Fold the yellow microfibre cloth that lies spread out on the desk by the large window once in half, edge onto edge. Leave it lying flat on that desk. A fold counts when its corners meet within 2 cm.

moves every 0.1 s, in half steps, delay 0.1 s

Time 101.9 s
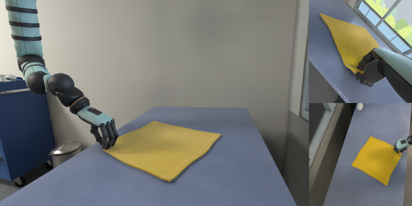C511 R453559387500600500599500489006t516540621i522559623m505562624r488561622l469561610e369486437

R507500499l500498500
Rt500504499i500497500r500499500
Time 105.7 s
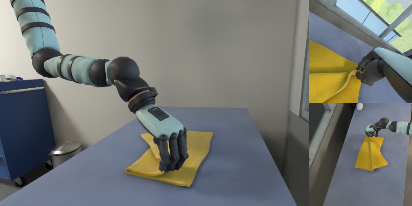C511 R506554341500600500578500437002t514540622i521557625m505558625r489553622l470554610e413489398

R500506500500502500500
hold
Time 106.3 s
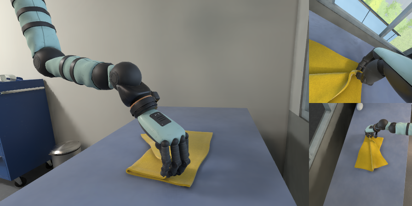C511 R506555340500600500577500436002t514540622i521557625m505558625r489553622l470554610e414488397

R505496494t501494502i500503501m500502501l499507500
R505496496t500490502i501506501m500506501r499508500l498507500
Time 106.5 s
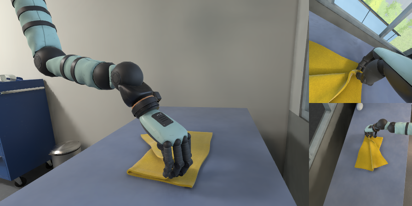C511 R507555339500600500577500436006t515538623i521558625m505559625r488557622l470557609e415488397

R506492496t500494501i500503500m500502500r500503500
R503474499500498500500t500494500i500505500m500504500r500505500l499505500
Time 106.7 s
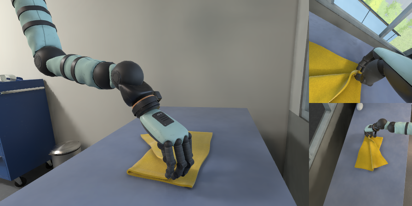C511 R508554339500600500577500436015t515532624i522562626m505562626r488562622l469562609e416488396

R496454507500494500500t500494500i501506500m500506500r499507500l499507500
R487450534500492500500t500491500i501509500m500509500r499509500l498508500
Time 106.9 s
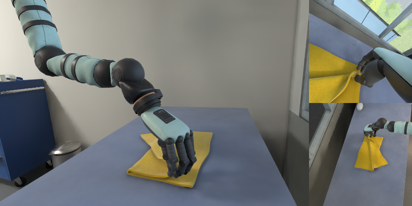C511 R508550339500600500578500437020t515529624i522564626m505564625r488564622l468565610e414488397

R482454562500490500500i501507500m500507500r499507500l498507500
R476466582502488501500
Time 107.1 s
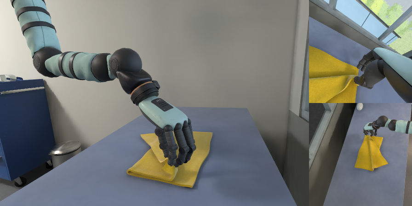C511 R506545344501600500580499440031t515524624i523570626m505570625r487570622l467570610e410490400

R474476587500488500500t500498500
R472486591500488500500
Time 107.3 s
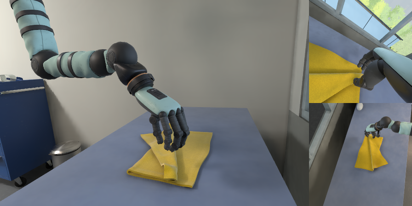C511 R504541353501600500583499444035t515522624i523572626m505572625r487573622l467573610e404491405

R470492595502488501500
R472498591502490501500
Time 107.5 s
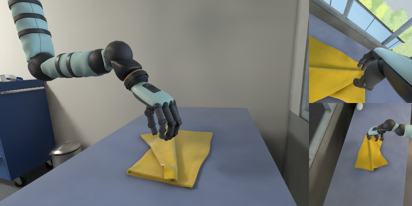C511 R500540364501600500585499448036t515521624i523572626m505572625r487573622l466573610e398492408

R473504592500490500500
R473508592499488502500
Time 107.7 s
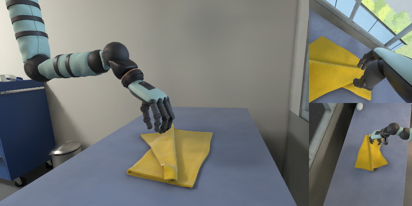C511 R497540374501600500587499451036t515521624i523572626m505572625r487573622l466573610e392492410

R472512591501488503500
R473514592502488501500
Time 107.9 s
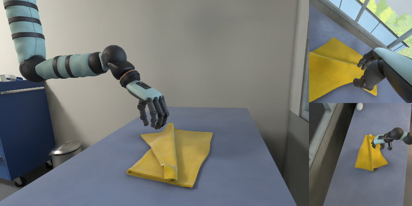C511 R494541384500600499589500455036t515521624i523572626m505572625r487573622l466573610e388492411

R472514591500488500500
R475514584500490500500
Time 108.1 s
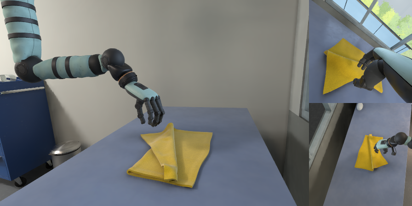C511 R491542394500600500591500459036t515521624i523572626m505572625r487573622l466573610e384492410

R480514571502492501500
R488508541
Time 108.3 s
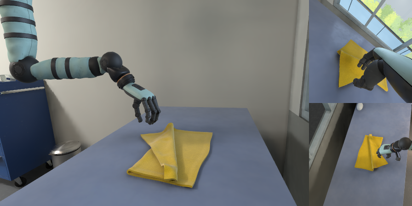C511 R488544403500600499593500462036t515521624i523572626m505572625r487573622l466573610e382492409

R495502513500498500500
hold
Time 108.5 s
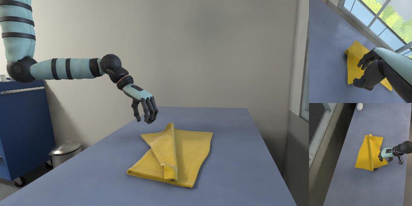C511 R487545407500600500593500463036t515521624i523572626m505572625r487573622l466573610e381492409

hold
R499522497500488500500
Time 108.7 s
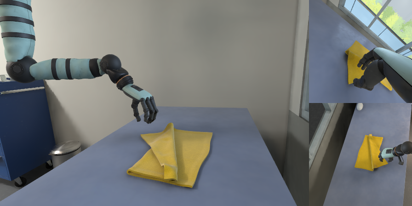C511 R487545407500600500593500464036t515521624i523572626m505572625r487573622l466573610e381492409

R496544498500476500500
R492550498502474501500
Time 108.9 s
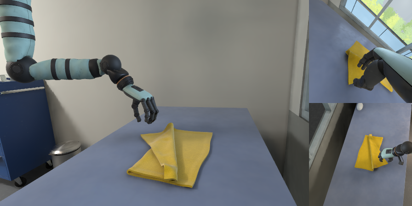C511 R487548406500600499595500470036t515521624i523572626m505572625r487573622l466573610e379492409

R496544500503478499500
R499534502501488498500
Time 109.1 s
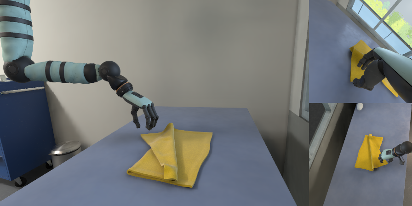C511 R486553406500600500598500479036t515521624i523572626m505572625r487573622l466573610e377492410

R499526502
R500520500
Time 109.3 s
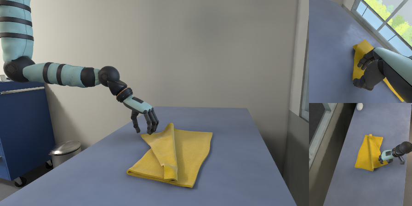C511 R486557406500600500598500482036t515521624i523572626m505572625r487573622l466573610e377492410

R501514498
R500506500
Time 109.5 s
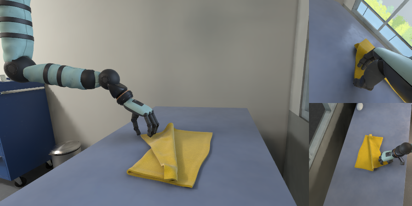C511 R486558406500600500598500482036t515521624i523572626m505572625r487573622l466573610e378492411

Ri500501500
Rm500502500
